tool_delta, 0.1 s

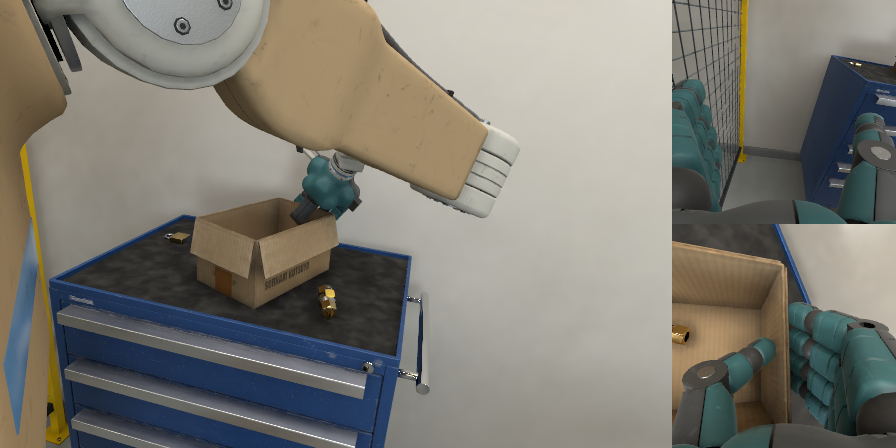R -33 301 924, -34 76 55, 56 -30 77, 10, tips 0 -22 180, 43 13 183, 14 13 183, -14 13 183, -43 13 183. L -881 385 400, 22 7 97, 96 -18 -21, 156, tips 0 97 180, 43 -93 183, 14 -93 183, -14 -93 183, -43 -93 183. Camera 1381, 3 32 95, 99 -11 0

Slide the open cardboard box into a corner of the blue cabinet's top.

R482514491491495512490t500520491i500492496m500491496r500491496l500491496 L500500500500500500500
